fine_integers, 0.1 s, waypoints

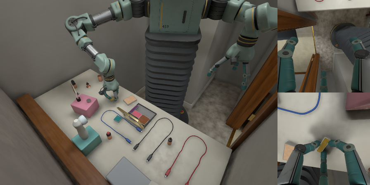R 371 -314 21, 0 0 -100, -69 -72 0, 27, tips 0 -19 149, 20 11 147, -20 11 147. L 359 275 260, 0 0 -100, 0 -100 0, 142, tips 0 82 147, 71 -41 147, -71 -41 147. Base. Camera 950 4 652, -71 -18 -68, -22 97 -3
37128,-31442,2059,-29159,11680,14,2716,0,-1921,14853,1990,1124,14682,-1977,1110,14675,35944,27453,25995,31409,0,-35,14210,0,8201,14657,7108,-4108,14652,-7109,-4105,14653,0,0,0

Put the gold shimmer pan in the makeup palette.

37125,-31440,3055,-29106,11808,-3,2342,0,-1586,14748,1973,905,14652,-1955,885,14642,35958,27539,25973,31407,0,-16,14210,0,8202,14656,7109,-4108,14652,-7109,-4105,14653,3,14,4
